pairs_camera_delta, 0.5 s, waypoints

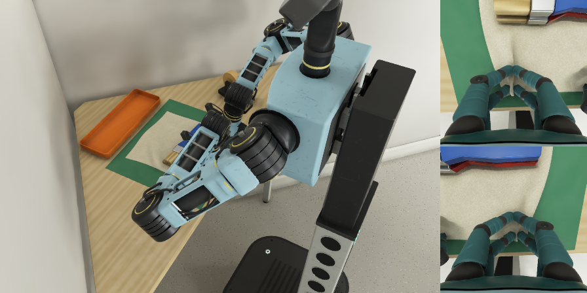R 9 -15 1431, -20 59 78, 50 -63 60, 0, tips 19 -6 132, 19 5 133, -19 14 129, -19 -4 128. L -58 73 1346, -21 58 79, 50 -63 60, 0, tips 19 4 131, 19 -8 132, -19 -12 129, -19 6 129. Base. Camera 1884, 0 -69 -72

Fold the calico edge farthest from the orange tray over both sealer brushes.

R: position x=-12 y=-16 z=-7 thumb thumb_x=+0 thumb_y=+8 thumb_z=-3 index index_x=+0 index_y=-13 index_z=-6 middle middle_x=+0 middle_y=-1 middle_z=+0 ring ring_x=+0 ring_y=+2 ring_z=-1 | L: position x=-11 y=-16 z=-7 rotation rx=-0.1 ry=+0.0 rz=+0.0 grip=+1 thumb thumb_x=+0 thumb_y=-7 thumb_z=-3 index index_x=+0 index_y=+10 index_z=-4 middle middle_x=+0 middle_y=+2 middle_z=-1 ring ring_x=+0 ring_y=-2 ring_z=-1 | base forward=+0 left=+0 turn_left=+0.0
